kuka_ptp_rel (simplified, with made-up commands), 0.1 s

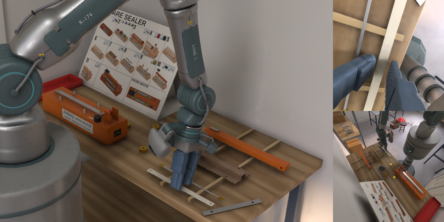R joints 18 47 119 -13 25 -104, 408 -146 27, -22 -3 -98, -96 -14 22, 22. Torso joints 255. Base. Camera -418 -1043 895, 58 67 -47, 77 -64 4

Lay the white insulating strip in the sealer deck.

PTP_REL {A1 -0.05, A2 0.33, A3 -0.15, A4 -0.06, A5 -0.17, A6 0.12}
GRIP(21.8)
